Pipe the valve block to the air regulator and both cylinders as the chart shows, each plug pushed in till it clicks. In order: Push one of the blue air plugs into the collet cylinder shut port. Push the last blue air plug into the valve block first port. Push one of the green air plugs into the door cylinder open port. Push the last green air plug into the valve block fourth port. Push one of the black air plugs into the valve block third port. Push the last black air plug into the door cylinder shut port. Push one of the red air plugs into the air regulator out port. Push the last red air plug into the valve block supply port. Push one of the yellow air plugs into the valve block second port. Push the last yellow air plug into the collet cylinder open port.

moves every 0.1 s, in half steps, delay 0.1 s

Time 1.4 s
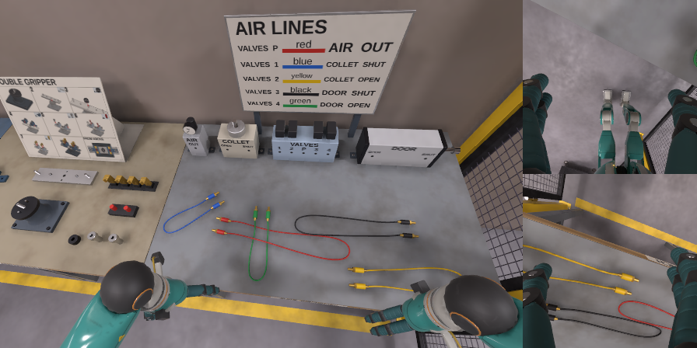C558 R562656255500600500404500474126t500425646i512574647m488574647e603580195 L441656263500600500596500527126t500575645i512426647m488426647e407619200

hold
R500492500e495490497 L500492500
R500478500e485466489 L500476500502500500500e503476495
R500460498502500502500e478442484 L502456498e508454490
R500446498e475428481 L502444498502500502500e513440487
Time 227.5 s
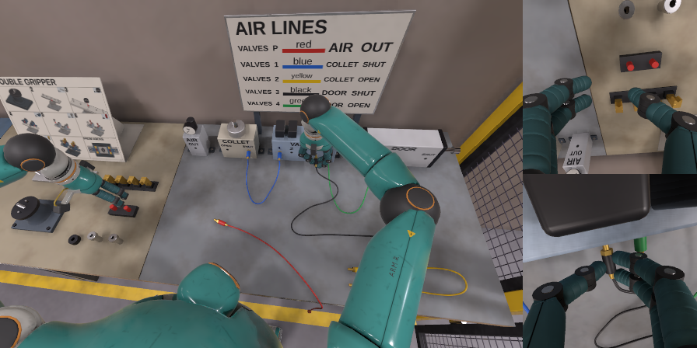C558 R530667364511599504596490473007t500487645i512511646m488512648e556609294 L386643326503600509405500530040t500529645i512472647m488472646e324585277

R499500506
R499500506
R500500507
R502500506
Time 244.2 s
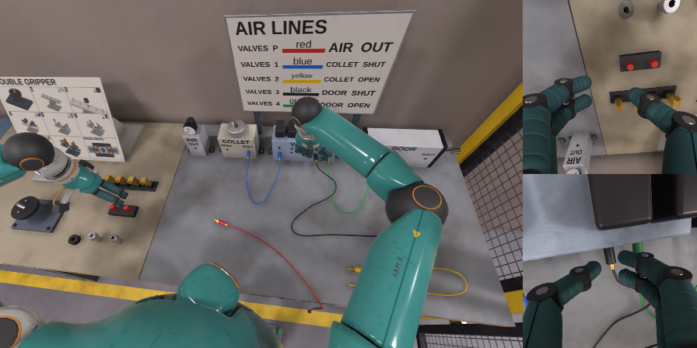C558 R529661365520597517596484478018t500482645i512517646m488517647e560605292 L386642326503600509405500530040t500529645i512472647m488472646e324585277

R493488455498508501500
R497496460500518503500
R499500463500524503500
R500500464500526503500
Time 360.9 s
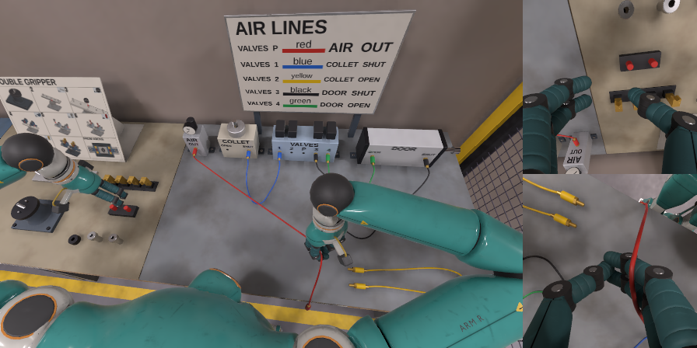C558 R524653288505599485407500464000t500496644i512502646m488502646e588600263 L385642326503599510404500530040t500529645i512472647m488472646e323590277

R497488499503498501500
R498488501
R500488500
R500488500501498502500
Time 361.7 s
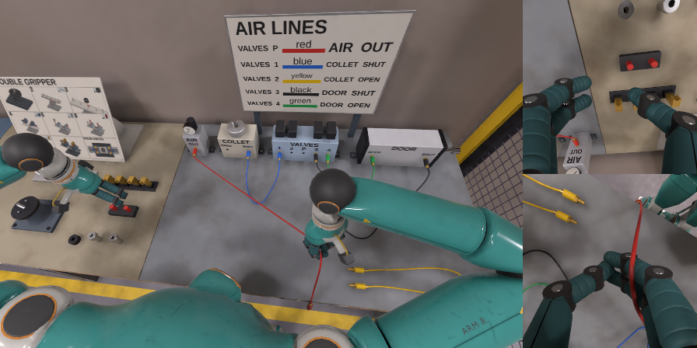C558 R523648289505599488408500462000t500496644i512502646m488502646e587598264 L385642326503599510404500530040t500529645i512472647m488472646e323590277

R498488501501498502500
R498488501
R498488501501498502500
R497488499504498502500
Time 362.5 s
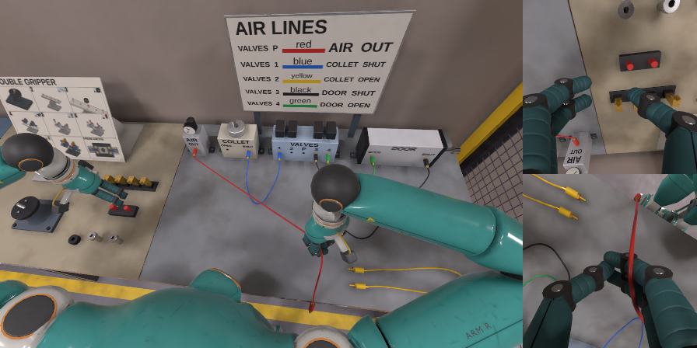C558 R522643289503599490409499460000t500496644i512502646m488502646e587596263 L385642326503599510404500530040t500529645i512472647m488472646e323590277

R498488501503498501500
R498488501501498502500
R498490501501498502500
R498490501
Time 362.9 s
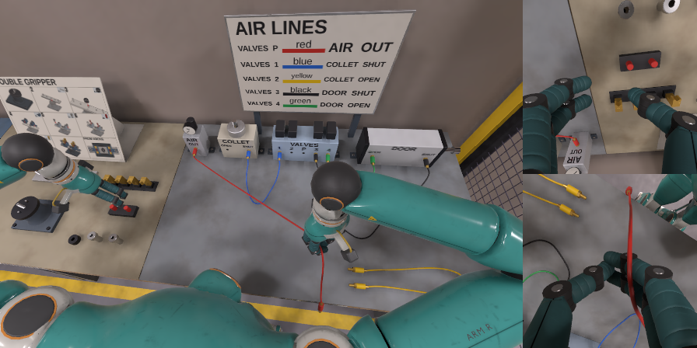C558 R522641289503600492409499458000t500496644i512502646m488502646e587595263 L385642326503599510404500530040t500529645i512472647m488472646e323590277

R497488499501498502500
R496488500503498501500
R497488502
R498490501501498502500
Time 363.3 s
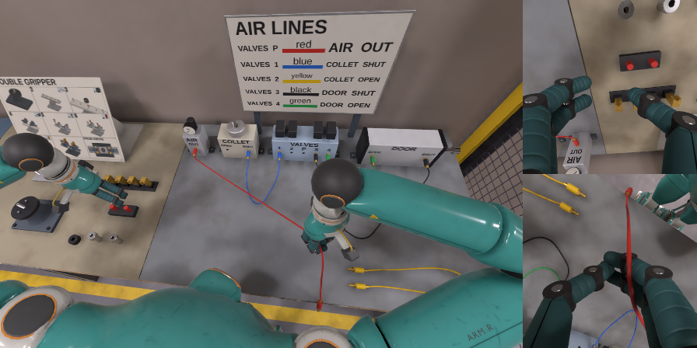C558 R521638290503600493410499457000t500496644i512502646m488502646e586594264 L386642326503599510404500530040t500529645i512472647m488472646e323590277

R498490501501498502500
R496488500
R496488500501498502500
R497490502
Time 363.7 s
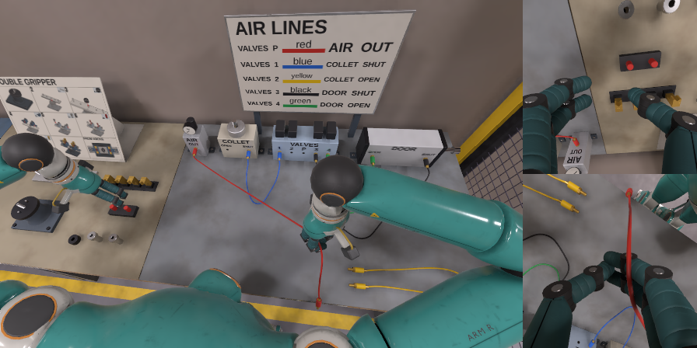C558 R520636290502600493410499456000t500496644i512502646m488502646e586594264 L386642326503599510404500530040t500529645i512472647m488472646e323590277

R498490501503498501500
R497488502
R496488500
R496490500501498502500
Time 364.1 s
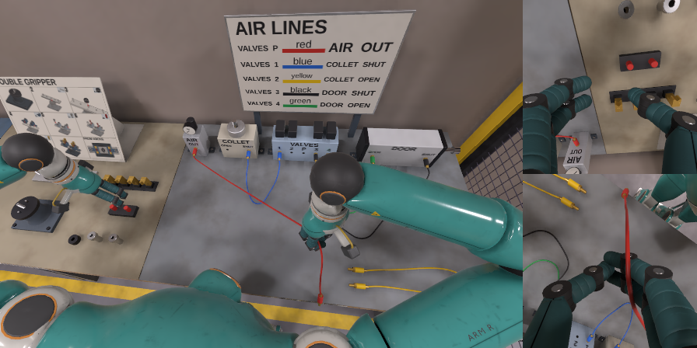C558 R520634290501600495411499455000t500496644i512502646m488502646e586593265 L386642326503599510404500530040t500529645i512472647m488472646e323590277

R497490502
R497488502501498502500
R497488502
R497490502503498501500
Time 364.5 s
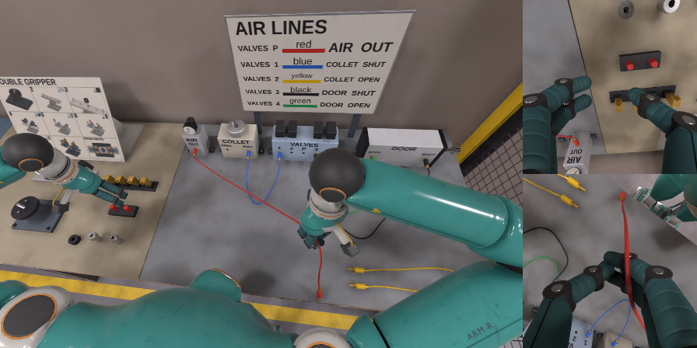C558 R519632290501600495411498454000t500496644i512502646m488502646e585593266 L386642326503599510404500530040t500529645i512472647m488472646e323590277

R497490502
R497488502
R497488502501498502500
R498490501
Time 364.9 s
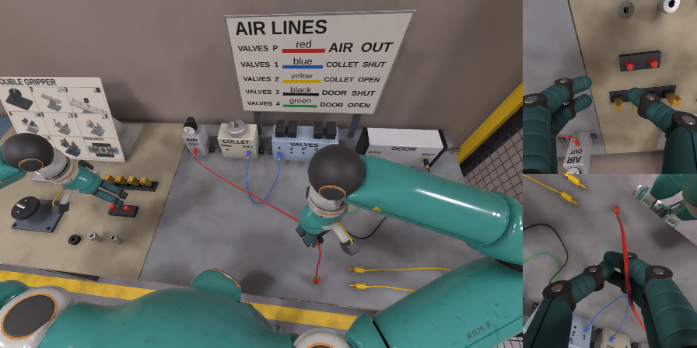C558 R518629291500600497412499453000t500496644i512502646m488502646e584592267 L386642326503599510404500530040t500529645i512472647m488472646e323590277

R497490499503498501500
R496490500
R497490502
R497488502501498502500
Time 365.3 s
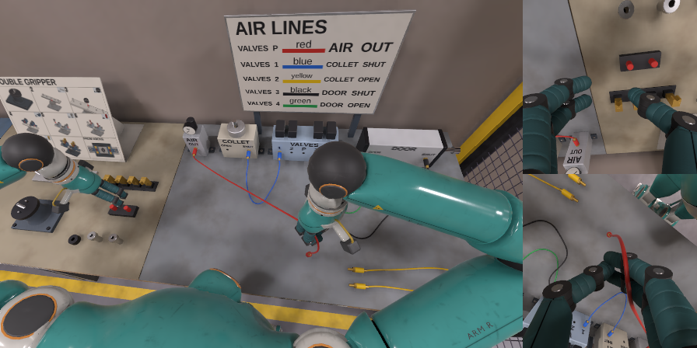C558 R517627291500600498412499452000t500496644i512502646m488502646e584591267 L386642326503599510404500530040t500529645i512472647m488472646e323590277

R498488501
R498488501
R497488502503498501500
R498488504
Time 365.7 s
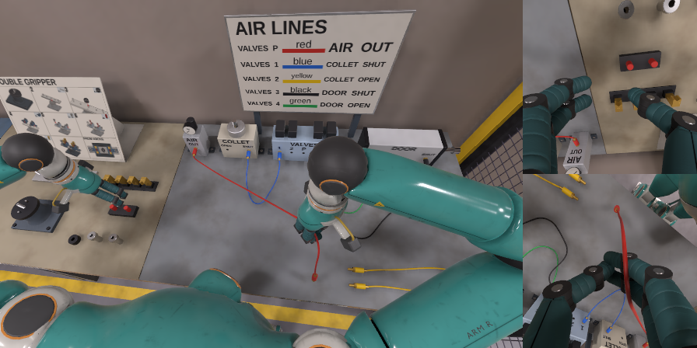C558 R517625292499600499413498451000t500496644i512502646m488502646e584590268 L386642326503599510404500530040t500529645i512472647m488472646e323590277

R498490504501498502500
R497490502501498502500
R498488501
R499488503503498501500
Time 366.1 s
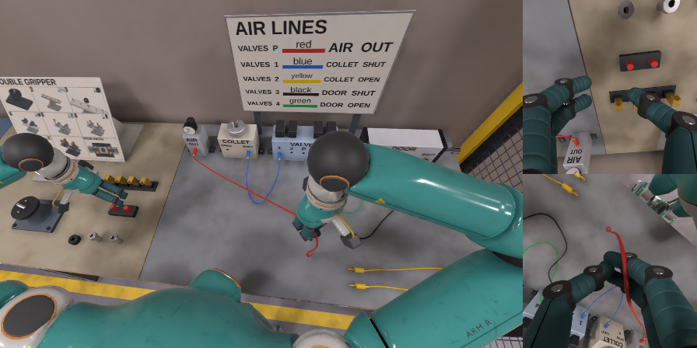C558 R516622292498600500414498449000t500496644i512502646m488502646e583590269 L386642326503599510404500530040t500529645i512472647m488472646e323590277

R498488504
R499488503503498501500
R499490503
R499490503501498502500
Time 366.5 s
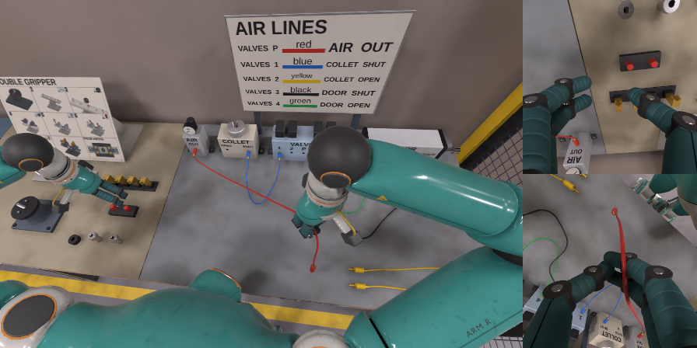C558 R516619293498600502414499448000t500496644i512502646m488502646e583589269 L386642326503599510404500530040t500529645i512472647m488472646e323590277

R499488503501498502500
R500488504503498501500
R499490505503498501500
R499492507501498502500e501492497
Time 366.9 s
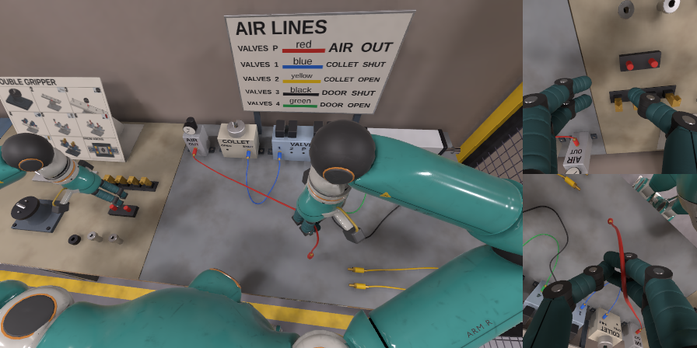C558 R516617294497600503415499447000t500496644i512502646m488502646e582588269 L386642326503599510404500530040t500529645i512472647m488472646e323590277

R502492508501498502500e501490493
R503490505503498501500e501492493
R501490506503498501500e499496494
R502492508e497494499
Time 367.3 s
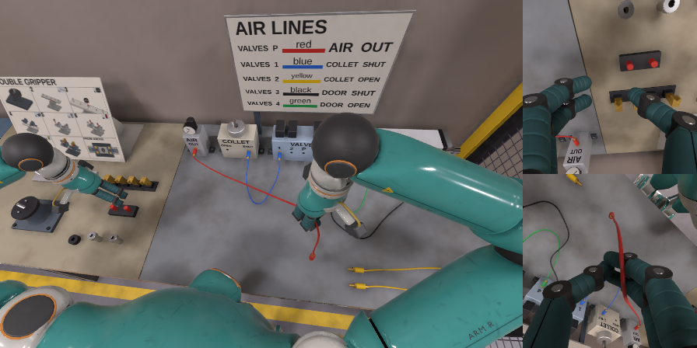C558 R516615295496600504416499446000t500496644i512502646m488502646e582586268 L386642326503599510404500530040t500529645i512472647m488472646e323590277

R502492508500498500500e499494498
R501490506503498501500
R500494509
R501496511501498502500
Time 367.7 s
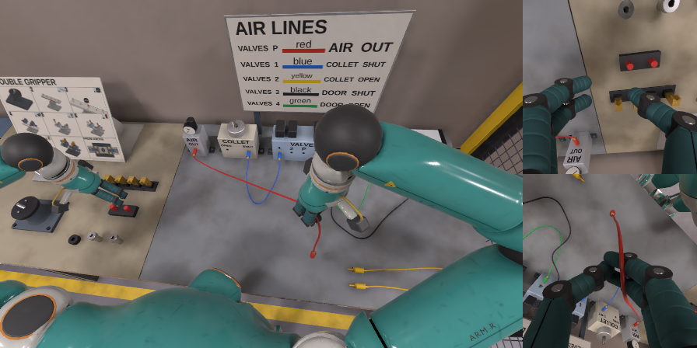C558 R516613297495600505417499445000t500496644i512502646m488502646e582585268 L386642326503599510404500530040t500529645i512472647m488472646e323590277

R501494511
R502494508503498501500
R502494508
R503494510
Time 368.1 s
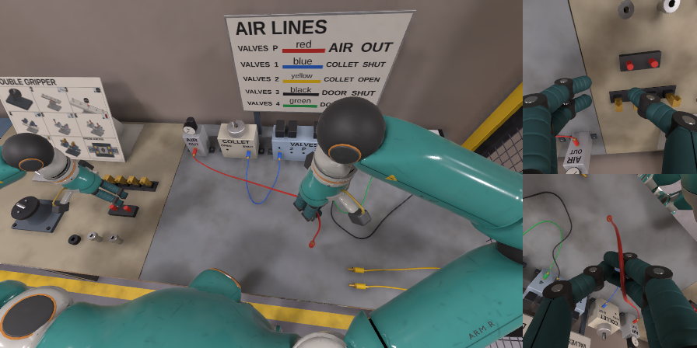C558 R516612299494600506418499443000t500496644i512502646m488502646e582586269 L386642326503599510404500530040t500529645i512472647m488472646e323590277

R501494511501498502500
R501494511
R501496511
R501496511502498499500
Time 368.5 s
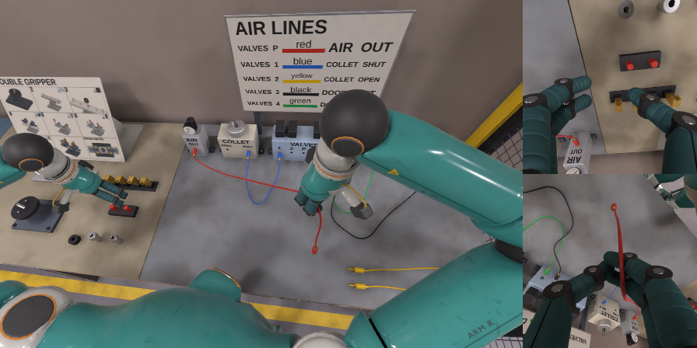C558 R517611301494600507418499443000t500496644i512502646m488501646e581586269 L386642326503599510404500530040t500529645i512472647m488472646e323590277

R501498511503498501500e501496497
R503498510e503496494
R503498510503498501500e501494495
R501500511e501496497
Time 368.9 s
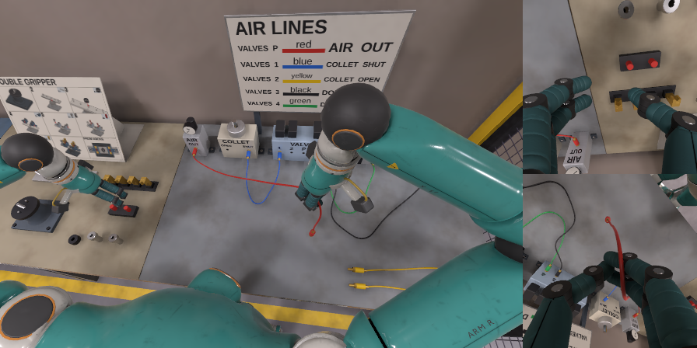C558 R517610304493599508419499442000t500496644i512502646m488501646e581585269 L385642326503599510404500530040t500529645i512472647m488472646e323590277

R501498511501498502500e501496497
R502500512501498502500e502500499
R504500511503498501500e500502496
R503498510
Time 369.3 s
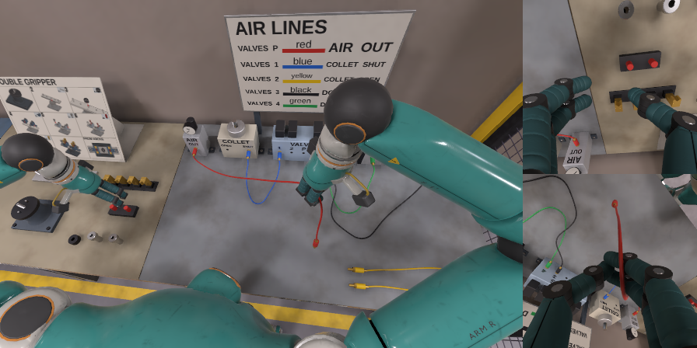C558 R518610306492599509420499441000t500496644i512502646m488501646e581585269 L385642326503599510404500530040t500529645i512472647m488472646e323589277

R503498510
R501496511503498501500
R502500512
R503500510501498502500
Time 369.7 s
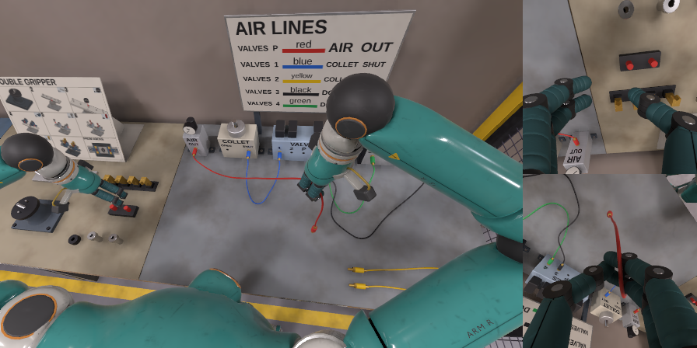C558 R518610309492599511420500439000t500496644i512502646m488501646e581585269 L385642326503599510404499530040t500529645i512472647m488472646e323590277

R503502510
R503500510
R502500512
R502500512
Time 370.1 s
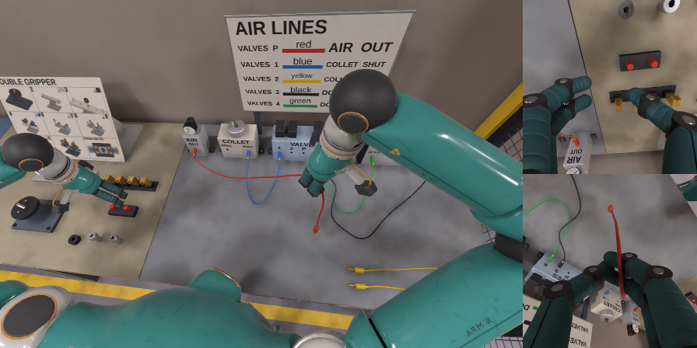C558 R519610311491599511421499439000t500496644i512502646m488501646e581586270 L386642326503599510404500530040t500529645i512472647m488472646e323590277

R503500510
R503500510
R503500510
R503498510
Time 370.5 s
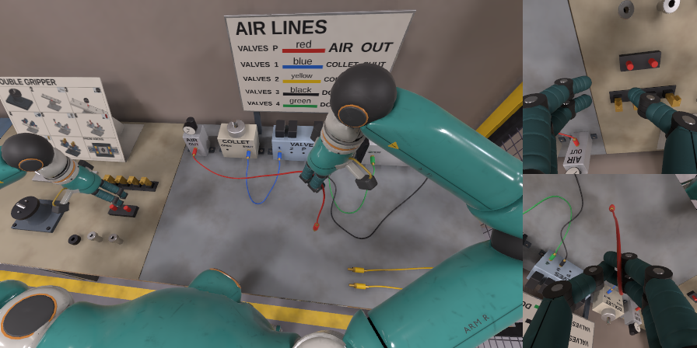C558 R520610313491599511421499439000t500496644i512502646m488501646e581586271 L386642326503599510404500530040t500529645i512472647m488472646e323590277

R502498512
R502500512
R504500511
R503500510
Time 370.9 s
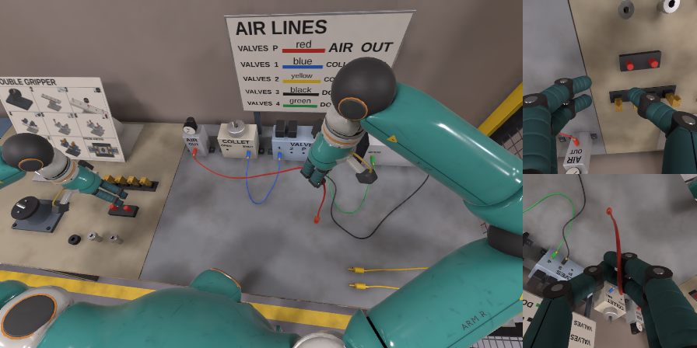C558 R520610316491599511421499439000t500496644i512502646m488501646e580586272 L386642326503599510404500530040t500529645i512472647m488472646e323590277

R503500510
R503500510
R502500508
hold
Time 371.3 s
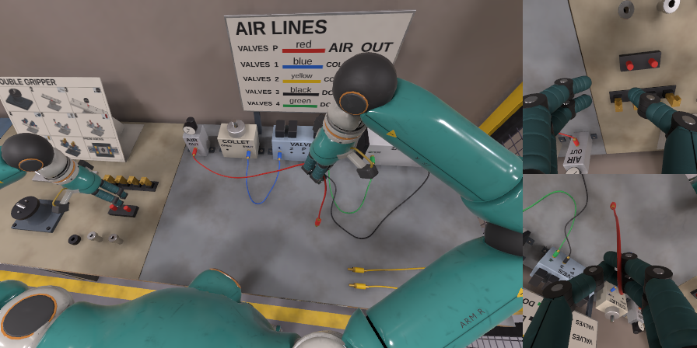C558 R521610318491599511421499439000t500496644i512502646m488501646e580587273 L386642326503599510404500530040t500529645i512472647m488472646e323590277

hold
hold
hold
hold
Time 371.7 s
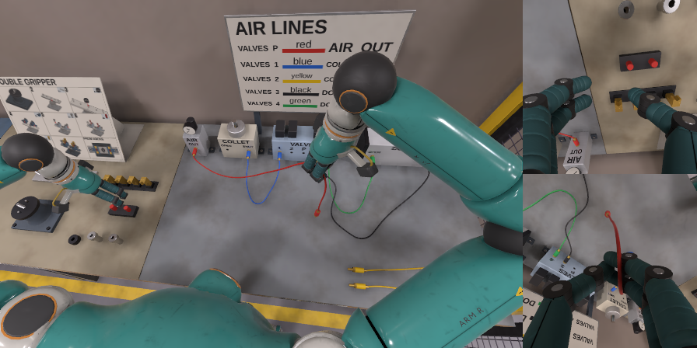C558 R521610318491599511421499439000t500496644i512502646m488501646e580587273 L386642326503599510404500530040t500529645i512472647m488472646e323590277

hold
hold
hold
hold
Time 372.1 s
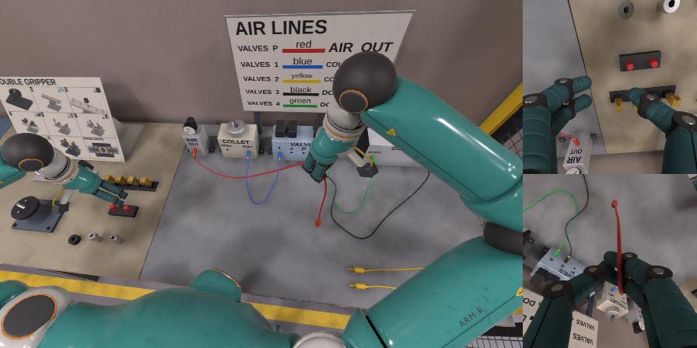C558 R521610318491599511421499439000t500496644i512502646m488501646e580587273 L386642326503599510404500530040t500529645i512472647m488472646e323590277

hold
hold
hold
hold
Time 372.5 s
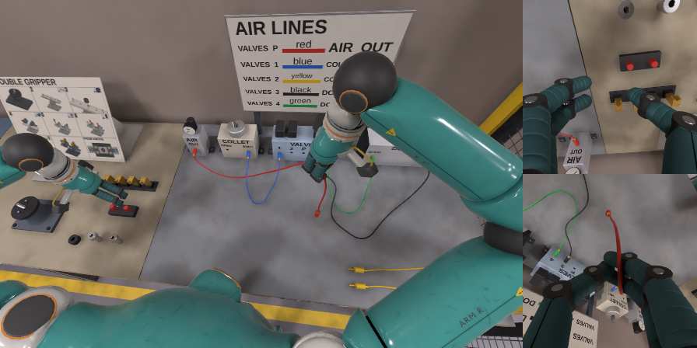C558 R521610318491599511421499439000t500496644i512502646m488501646e580587273 L386642326503599510404500530040t500529645i512472647m488472646e323590277

hold
hold
hold
hold
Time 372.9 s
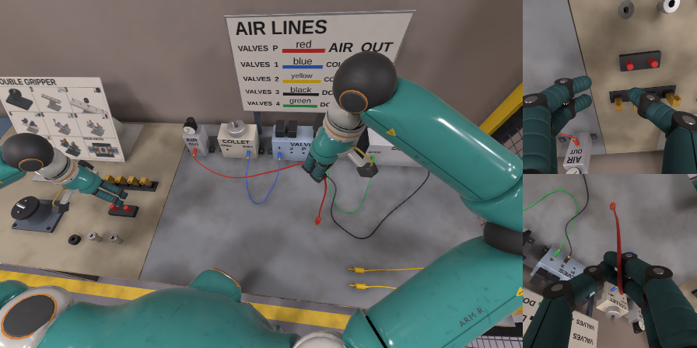C558 R521610318491599511421499439000t500496644i512502646m488501646e580587273 L386642326503599510404500530040t500529645i512472647m488472646e323590277

hold
hold
hold
hold
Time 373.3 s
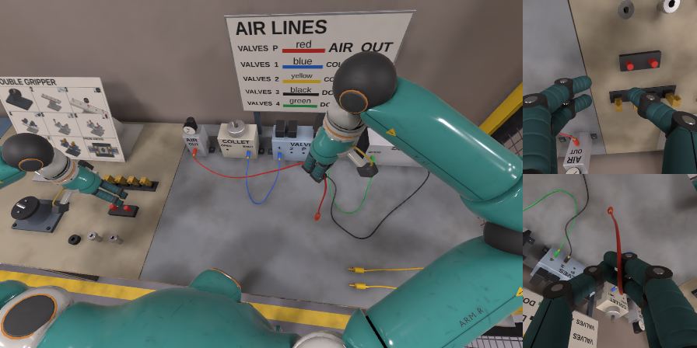C558 R521610318491599511421499439000t500496644i512502646m488501646e580587273 L386642326503599510404500530040t500529645i512472647m488472646e323590277

hold
hold
hold
hold
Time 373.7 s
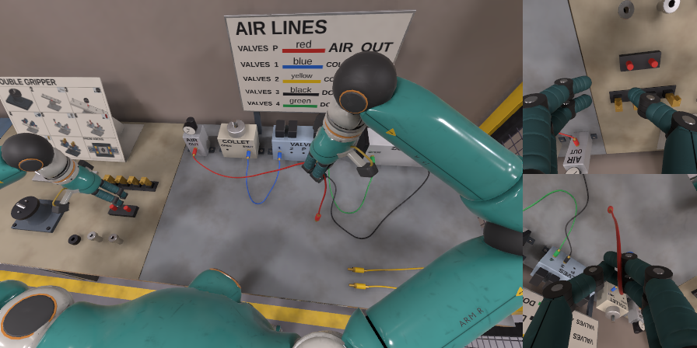C558 R521610318491599511421499439000t500496644i512502646m488501646e580587273 L386642326503599510404500530040t500529645i512472647m488472646e323590277

hold
hold
hold
hold
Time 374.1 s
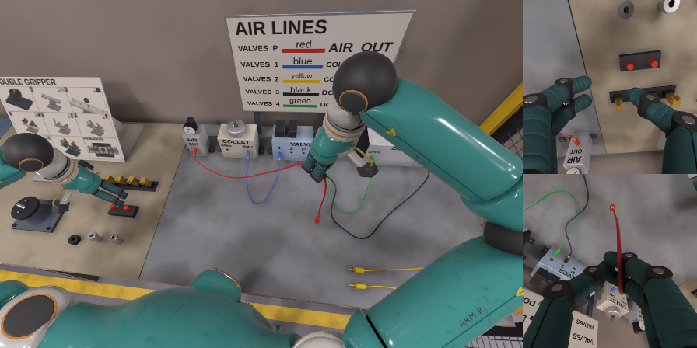C558 R521610318491599511421499439000t500496644i512502646m488501646e580587273 L386642326503599510404500530040t500529645i512472647m488472646e323590277

hold
hold
hold
hold
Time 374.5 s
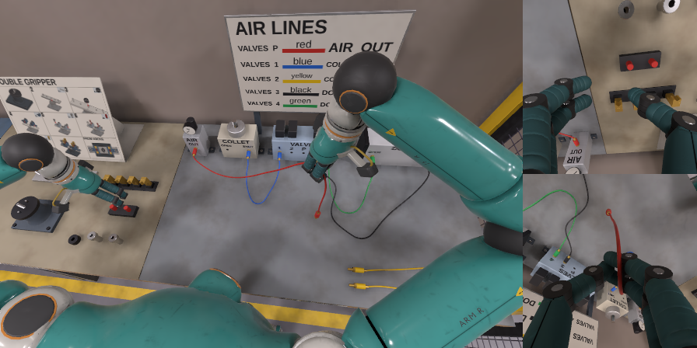C558 R521610318491599511421499439000t500496644i512502646m488501646e580587273 L386642326503599510404500530040t500529645i512472647m488472646e323590277

hold
hold
hold
hold
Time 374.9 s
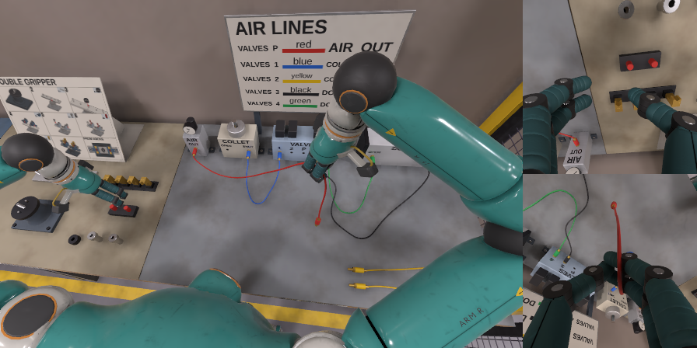C558 R521610318491599511421499439000t500496644i512502646m488501646e580587273 L386642326503599510404500530040t500529645i512472647m488472646e323590277

hold
hold
hold
hold
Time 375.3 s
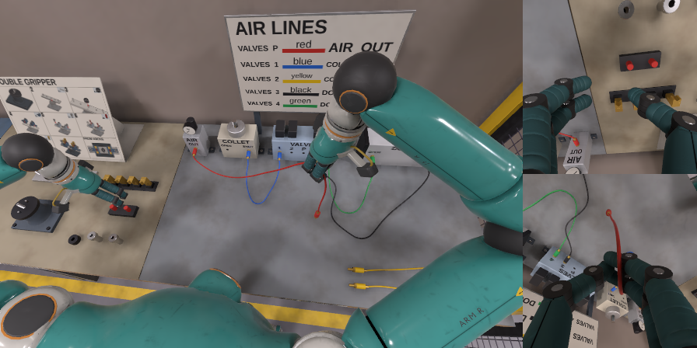C558 R521610318491599511421499439000t500496644i512502646m488501646e580587273 L386642326503599510404500530040t500529645i512472647m488472646e323590277

hold
hold
hold
hold
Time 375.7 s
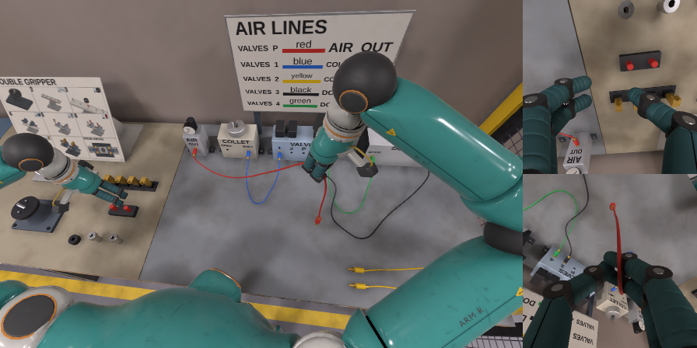C558 R521610318491599511421499439000t500496644i512502646m488501646e580587273 L386642326503599510404500530040t500529645i512472647m488472646e323590277

hold
hold
hold
hold
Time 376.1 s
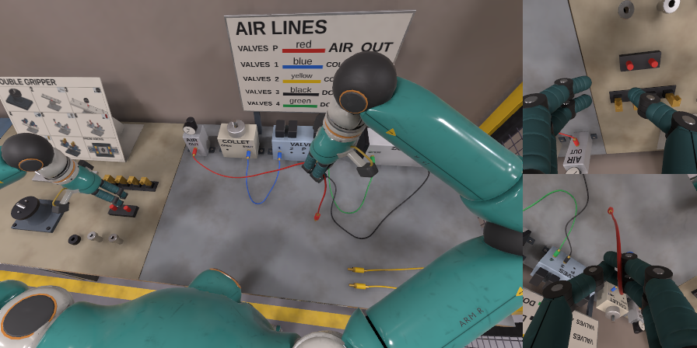C558 R521610318491599511421499439000t500496644i512502646m488501646e580587273 L386642326503599510404500530040t500529645i512472647m488472646e323590277

hold
hold
hold
hold
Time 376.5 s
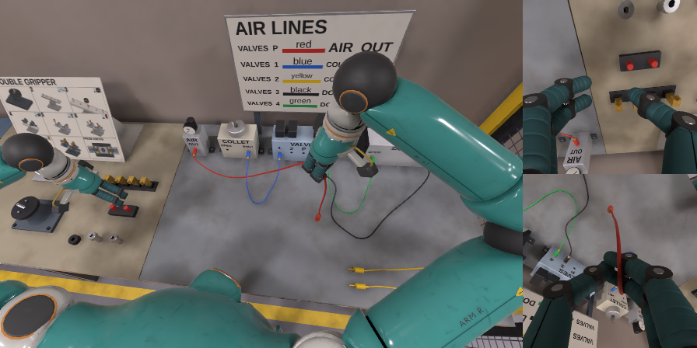C558 R521610318491599511421499439000t500496644i512502646m488501646e580587273 L386642326503599510404500530040t500529645i512472647m488472646e323590277

hold
hold
hold
hold
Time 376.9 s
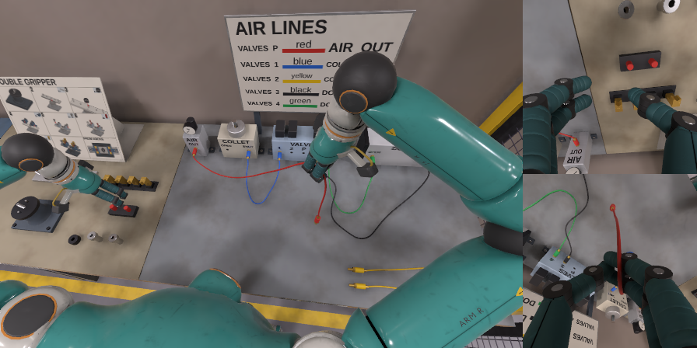C558 R521610318491599511421499439000t500496644i512502646m488501646e580587273 L386642326503599510404500530040t500529645i512472647m488472646e323590277

hold
hold
hold
hold
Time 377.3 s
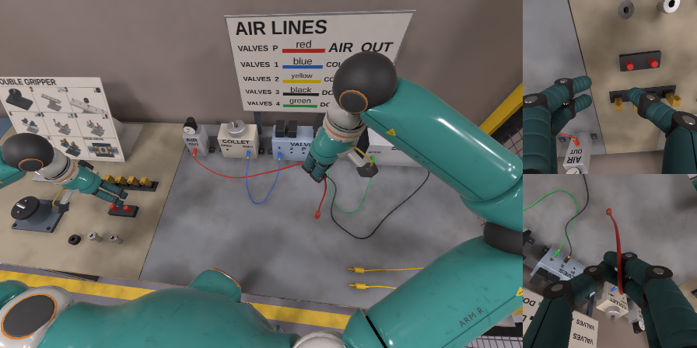C558 R521610318491599511421499439000t500496644i512502646m488501646e580587273 L386642326503599510404500530040t500529645i512472647m488472646e323590277

hold
hold
hold
hold
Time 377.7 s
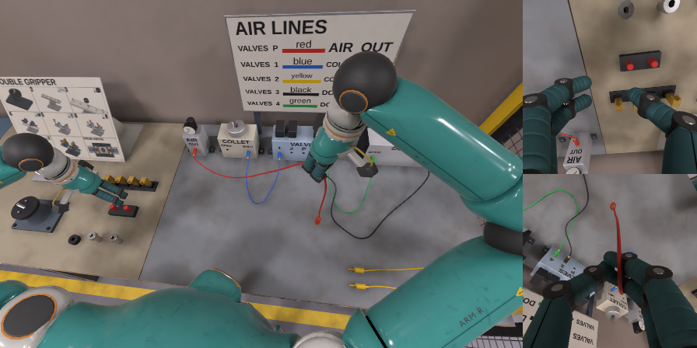C558 R521610318491599511421499439000t500496644i512502646m488501646e580587273 L386642326503599510404500530040t500529645i512472647m488472646e323590277

hold
hold
hold
hold
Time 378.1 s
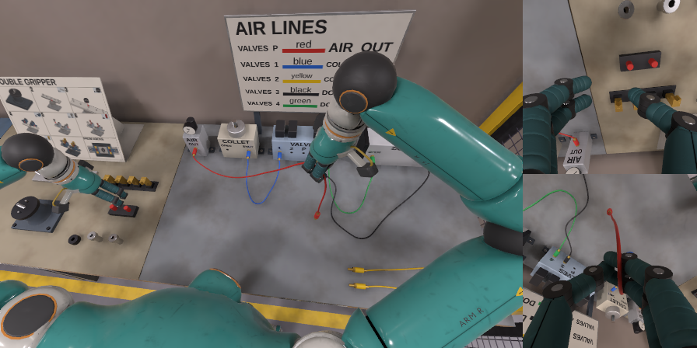C558 R521610318491599511421499439000t500496644i512502646m488501646e580587273 L386642326503599510404500530040t500529645i512472647m488472646e323590277

hold
hold
hold
hold
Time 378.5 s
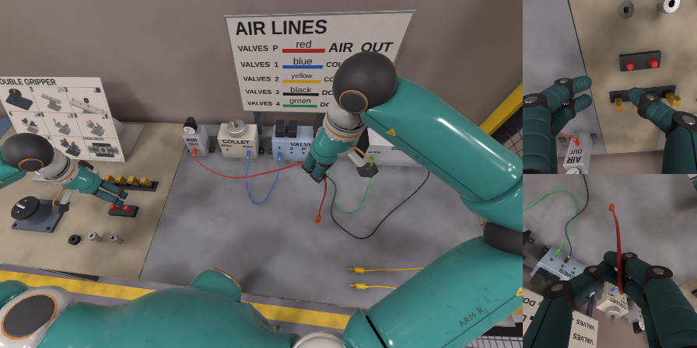C558 R521610318491599511421499439000t500496644i512502646m488501646e580587273 L386642326503599510404500530040t500529645i512472647m488472646e323590277

hold
hold
hold
hold
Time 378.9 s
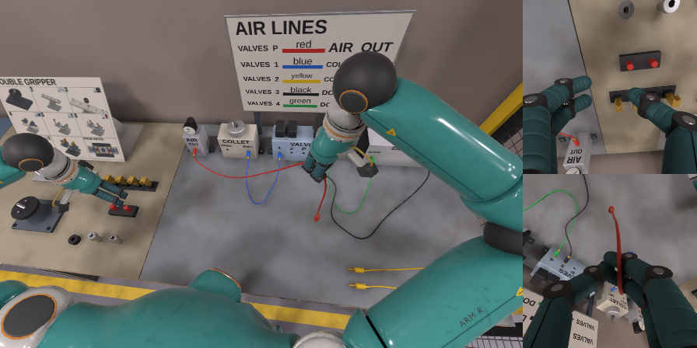C558 R521610318491599511421499439000t500496644i512502646m488501646e580587273 L386642326503599510404500530040t500529645i512472647m488472646e323590277

hold
hold
hold
hold
